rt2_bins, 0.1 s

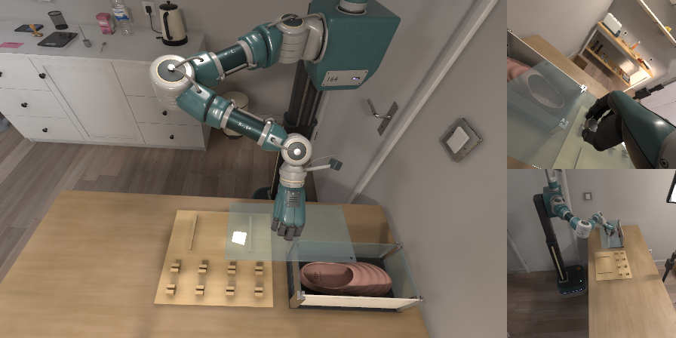R 473 -208 213, 0 -1 -100, 99 -17 0, 19, tips 15 29 124, 21 62 125, 4 63 126, -13 57 122, -27 59 109. Base. Camera 738 -377 802, -62 13 -77, 14 99 5

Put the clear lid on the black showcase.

0 138 148 128 128 128 128 245 128 128 128 128 128 128 128 128 128 128 128 128 128 128 128 128 128 128
